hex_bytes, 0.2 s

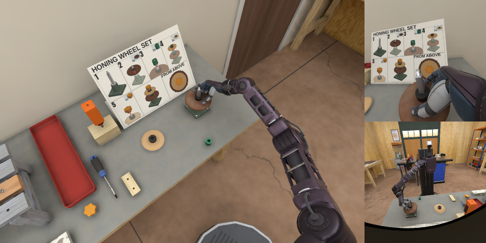R 71 748 557, -69 65 -32, -44 -2 90, 39, tips 13 4 105, 13 75 105, 5 36 60, -9 35 52, -18 33 47. Base. Camera 846, -1 87 50, 100 1 0

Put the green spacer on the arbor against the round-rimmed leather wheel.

81379E75582A80D7F087380080080080080080080080080D8007FA80D7FA7FF80C800800800
